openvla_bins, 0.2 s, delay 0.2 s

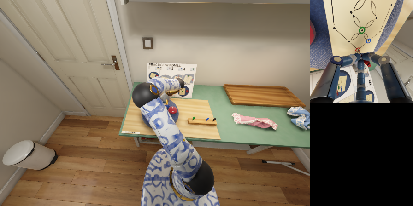R 29 -13 839, -45 40 80, -80 -59 -15, 6, tips 0 -11 144, 10 5 144, -10 4 145. Base. Head 0 50. Camera 1539, 0 -64 -77

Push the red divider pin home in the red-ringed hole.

128 129 129 128 128 128 3 128 128 128 128 128 128 128 128 128 128 128 128 128 128
